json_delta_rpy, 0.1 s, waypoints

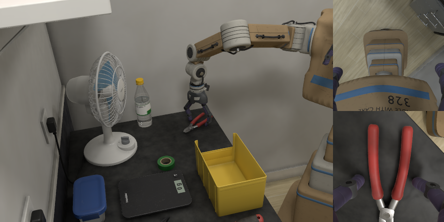R 257 -579 766, 0 0 -100, 10 99 0, 67, tips 0 -42 146, 0 42 146. L 281 -41 1123, 0 0 -100, 0 -100 0, 126, tips 0 75 146, 0 -74 147. Camera 1346 39 1565, -70 -50 -51, -54 84 -8

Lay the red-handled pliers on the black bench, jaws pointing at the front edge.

{"right": {"position": {"x": 0.3, "y": -0.2, "z": 0.3}, "rotation": {"roll": -0.2, "pitch": -0.2, "yaw": -0.5}, "grip": 0.35, "thumb": {"thumb_x": 0.0, "thumb_y": 12.5, "thumb_z": 0.0}, "index": {"index_x": 0.0, "index_y": -12.4, "index_z": 0.0}}, "left": {"position": {"x": -0.2, "y": 0.0, "z": -0.4}, "rotation": {"roll": -0.1, "pitch": -0.1, "yaw": 0.0}}}
